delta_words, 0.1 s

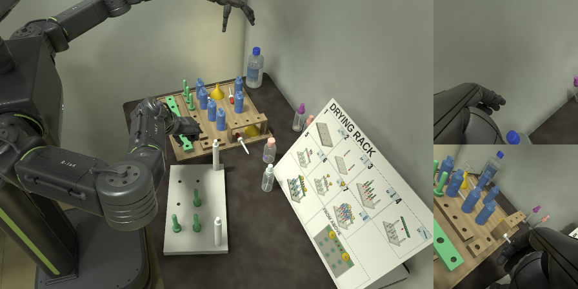R -96 745 683, 1 100 4, 83 -4 55, 22, tips 13 22 104, 20 56 105, 6 56 105, -8 34 56, -18 33 49. L 67 596 1070, 19 95 -23, -97 16 -16, 81, tips 13 10 103, 18 -89 104, 3 -90 105, -11 -90 102, -24 -88 86. Base. Camera 875, -1 75 67, 100 1 0

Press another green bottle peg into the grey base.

R left 7 away 58 tipnear 1 cw 1 open 1t500500500i500501500m500500500r500500500l501500501 L right 5 away 2 tipaway 0 B500500500
